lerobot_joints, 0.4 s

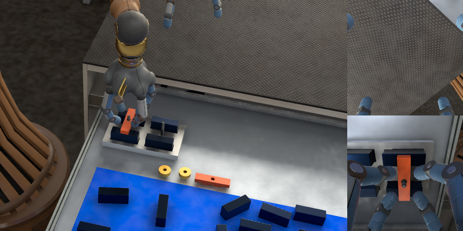R joints -56 82 102 108 102 81 -17, 639 -200 79, 0 0 -100, -80 60 0, 47, tips 0 -33 178, 33 0 178, 0 34 179, -34 1 179. L joints 33 113 -104 102 -70 73 -26, 671 94 276, 0 0 -100, 0 -100 0, 195, tips 0 110 179, 110 0 179, 0 -110 179, -110 0 179. Torso joints 428. Camera 1051 -1281 1147, -19 71 -68, 94 33 8
{"right_j1.pos": -56.0, "right_j2.pos": 82.3, "right_j3.pos": 102.1, "right_j4.pos": 108.4, "right_j5.pos": 101.7, "right_j6.pos": 81.2, "right_j7.pos": -17.2, "right_grip.pos": 24, "right_thumb_x.pos": 0.0, "right_thumb_y.pos": -33.5, "right_thumb_z.pos": 178.4, "right_index_x.pos": 33.2, "right_index_y.pos": -0.2, "right_index_z.pos": 178.3, "right_middle_x.pos": 0.1, "right_middle_y.pos": 33.6, "right_middle_z.pos": 178.8, "right_ring_x.pos": -34.3, "right_ring_y.pos": 0.5, "right_ring_z.pos": 179.2, "left_j1.pos": 32.6, "left_j2.pos": 113.1, "left_j3.pos": -103.9, "left_j4.pos": 102.1, "left_j5.pos": -69.5, "left_j6.pos": 72.7, "left_j7.pos": -26.5, "left_grip.pos": 100, "left_thumb_x.pos": 0.0, "left_thumb_y.pos": 109.8, "left_thumb_z.pos": 178.8, "left_index_x.pos": 109.8, "left_index_y.pos": 0.0, "left_index_z.pos": 178.8, "left_middle_x.pos": 0.0, "left_middle_y.pos": -109.8, "left_middle_z.pos": 178.8, "left_ring_x.pos": -109.8, "left_ring_y.pos": 0.0, "left_ring_z.pos": 178.8, "t1.pos": 427.7}

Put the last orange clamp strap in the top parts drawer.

{"right_j1.pos": -55.8, "right_j2.pos": 81.9, "right_j3.pos": 102.4, "right_j4.pos": 107.7, "right_j5.pos": 102.1, "right_j6.pos": 80.8, "right_j7.pos": -16.8, "right_grip.pos": 24, "right_thumb_x.pos": 0.0, "right_thumb_y.pos": -33.5, "right_thumb_z.pos": 178.4, "right_index_x.pos": 33.6, "right_index_y.pos": -0.3, "right_index_z.pos": 177.7, "right_middle_x.pos": 0.2, "right_middle_y.pos": 33.8, "right_middle_z.pos": 178.9, "right_ring_x.pos": -34.2, "right_ring_y.pos": 0.5, "right_ring_z.pos": 179.2, "left_j1.pos": 32.6, "left_j2.pos": 113.1, "left_j3.pos": -103.9, "left_j4.pos": 102.1, "left_j5.pos": -69.5, "left_j6.pos": 72.7, "left_j7.pos": -26.5, "left_grip.pos": 100, "left_thumb_x.pos": 0.0, "left_thumb_y.pos": 109.8, "left_thumb_z.pos": 178.8, "left_index_x.pos": 109.9, "left_index_y.pos": 0.0, "left_index_z.pos": 178.8, "left_middle_x.pos": 0.0, "left_middle_y.pos": -109.9, "left_middle_z.pos": 178.8, "left_ring_x.pos": -109.8, "left_ring_y.pos": 0.0, "left_ring_z.pos": 178.8, "t1.pos": 427.7}
